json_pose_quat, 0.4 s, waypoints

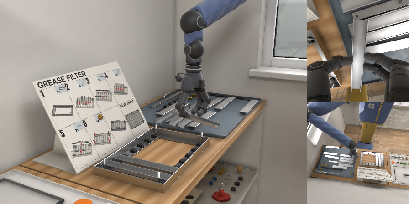R 648 -178 57, 1 0 -100, -26 -97 0, 26, tips 0 -24 158, 15 24 160, -15 24 160. Base. Camera 57 973 488, 54 -80 -28, -83 -56 -1
{"arm": {"position": [0.648, -0.178, 0.057], "rotation": [0.002, -0.992, 0.129, -0.002], "gripper": 0.026, "thumb": [0.000, -0.024, 0.158], "index": [0.015, 0.024, 0.160], "middle": [-0.015, 0.024, 0.160]}, "base": [0.000, 0.000, 0.000]}

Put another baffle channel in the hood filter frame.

{"arm": {"position": [0.646, -0.086, 0.078], "rotation": [-0.001, -0.997, 0.078, -0.003], "gripper": 0.012, "thumb": [0.000, -0.017, 0.155], "index": [0.015, 0.018, 0.158], "middle": [-0.015, 0.018, 0.158]}, "base": [0.000, 0.000, -0.001]}
